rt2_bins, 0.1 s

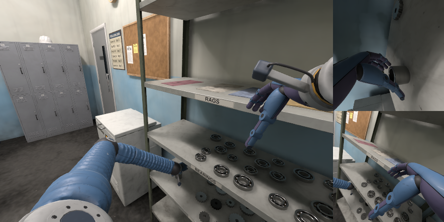R 429 198 1355, 14 49 -86, 87 35 34, 116, tips 15 -27 139, 23 111 142, 6 111 142, -11 112 137. L 726 748 649, 16 56 -81, -99 15 -8, 88, tips 15 10 141, 23 -93 143, 6 -93 142, -10 -94 137. Camera 61 78 1503, 60 73 -33, 77 -64 -1

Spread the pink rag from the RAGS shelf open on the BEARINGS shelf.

0 128 128 128 128 128 128 0 128 128 128 128 128 128 128 128 128 128 128 128 122 128 136 128 128 128 62 128 128 128 128 128 128 128 128 128 128 128 128
